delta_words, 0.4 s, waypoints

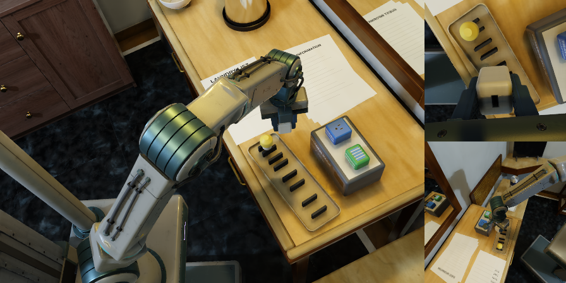R 25 940 597, 0 100 0, 100 0 7, 34. Camera 1152, -15 85 51, 99 17 0

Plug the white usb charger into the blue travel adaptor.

R right 25 up 2 away 4 cw 26 close 34
